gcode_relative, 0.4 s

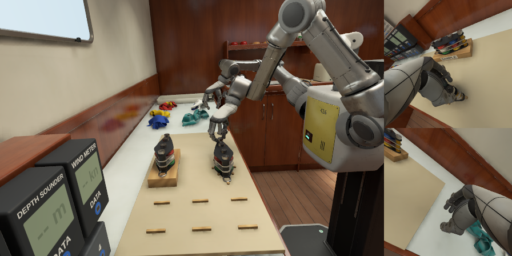R 502 -424 975, 0 0 -100, 100 0 0, 35, tips 14 25 134, 26 76 135, 7 76 135, -11 44 71. L 504 -69 923, 1 -2 -100, -80 -60 1, 30, tips 15 -27 134, 26 -73 135, 7 -73 135, -11 -44 71. Base. Camera 593 818 1269, 3 -95 -32, -100 -1 -6

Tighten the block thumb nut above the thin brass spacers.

T1 G91 G1 X-0.4 Y-0.3 Z0.1 A0.0 B0.0 C0.0 S34.8
T2 G91 G1 X-2.6 Y-0.3 Z-0.3 A0.4 B0.1 C16.0 S29.4
